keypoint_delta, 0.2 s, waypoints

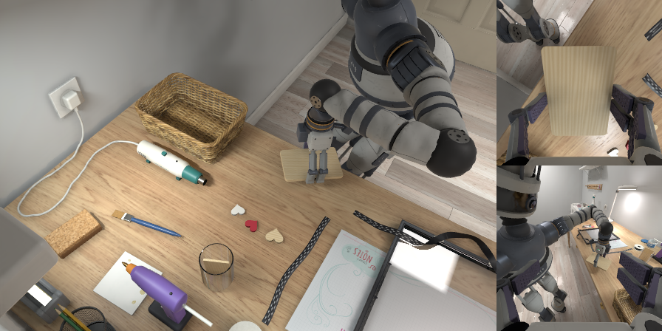R 77 497 972, 62 34 -71, -75 -1 -66, 120. L 180 803 649, 1 100 0, 10 -1 -100, 99. Camera 858, 2 78 62, 100 -2 0

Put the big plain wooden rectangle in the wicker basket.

R500500500499500500499500501 L459471519486501512511499493
